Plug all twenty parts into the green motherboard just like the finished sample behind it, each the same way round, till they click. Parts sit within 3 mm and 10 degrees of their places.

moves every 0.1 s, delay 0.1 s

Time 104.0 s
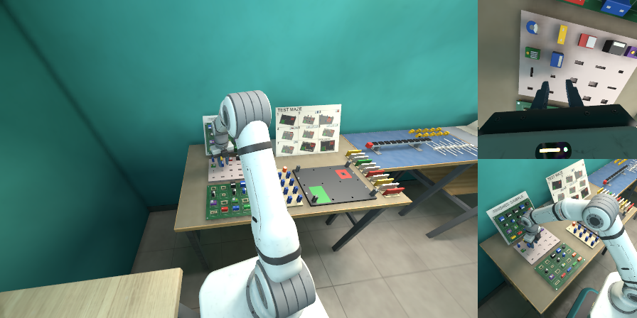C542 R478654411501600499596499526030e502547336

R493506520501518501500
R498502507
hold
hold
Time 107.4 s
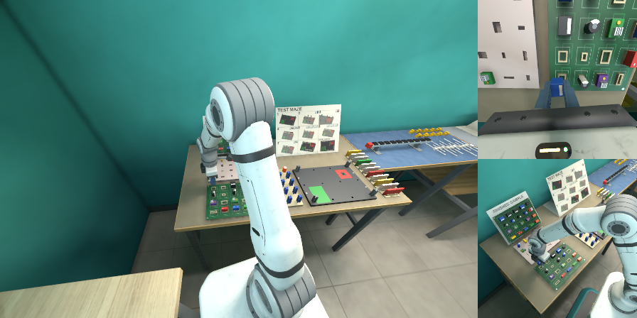C542 R469656374500600500513500401021e500532315

hold
hold
R500507501
R500513500
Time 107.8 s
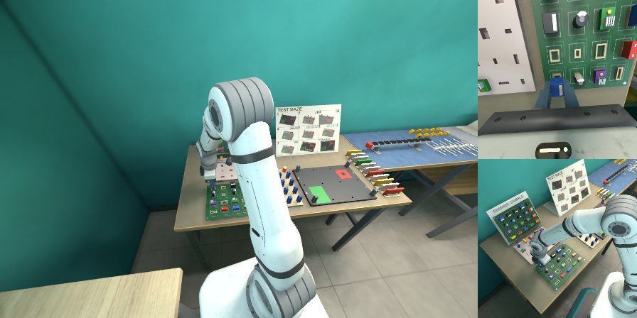C542 R468657373500600500511500401021e499533316

R501515499
R501511499
R500511499
R499512500
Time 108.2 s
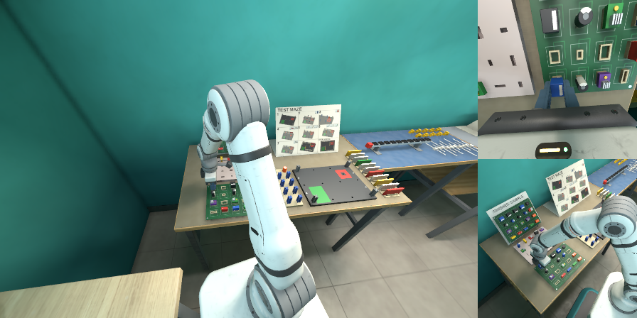C542 R468661374500600501511501401021e498534318

R500512501
R501509502
R501505501
R501500500
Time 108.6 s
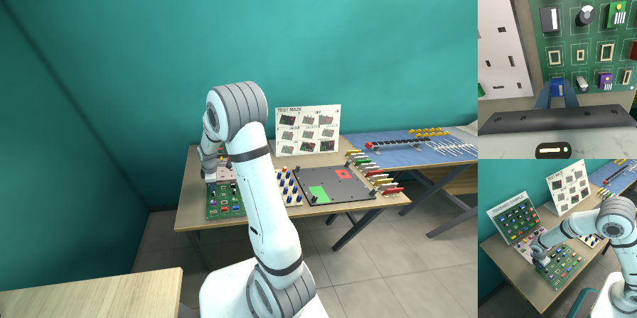C542 R468662374500600500511500401021e498535319

R501499500
hold
hold
R501499500500500500510
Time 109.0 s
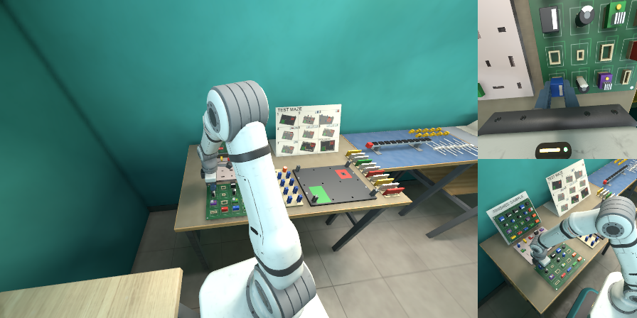C542 R468662373500600500511500401021e498534318

R501499500500501500507
hold
hold
hold
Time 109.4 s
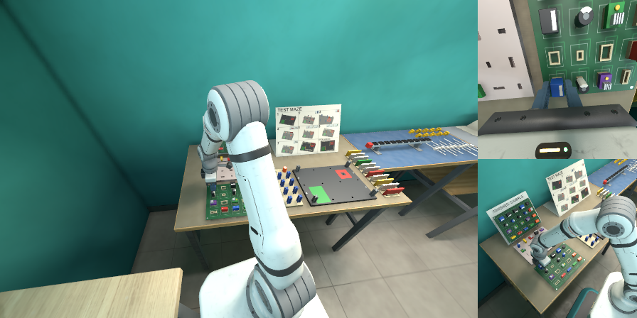C542 R469661373500600500510500401028e498534318

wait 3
R500495500
R500489500
R500482500
R499479502
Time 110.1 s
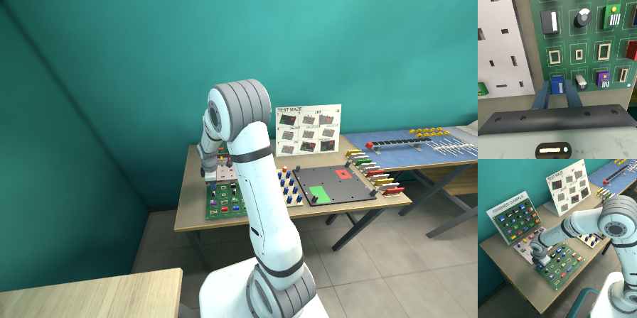C542 R469657373500600500510500401028e499533315

R498485514
R496494529
R494500546
R493500558
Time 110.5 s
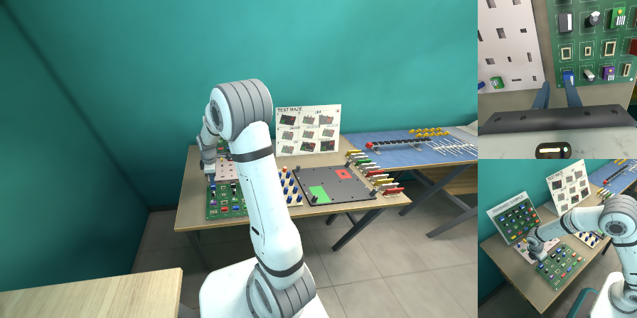C542 R467653384500600500510500401028e499536320

R493500563
R493501562500499500500
R493505552
R495509539
